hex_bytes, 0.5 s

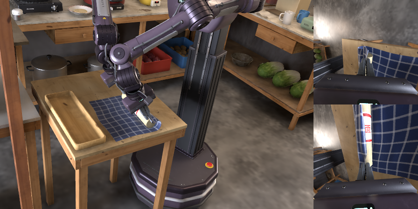R -49 718 1215, 40 88 25, -75 47 -46, 2. L 52 716 1042, 40 88 24, -75 47 -47, 2. Camera 774, 7 54 84, 99 -12 0

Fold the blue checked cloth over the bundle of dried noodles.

80C7FF80B800800800F8F80B7DF812800800800F8F
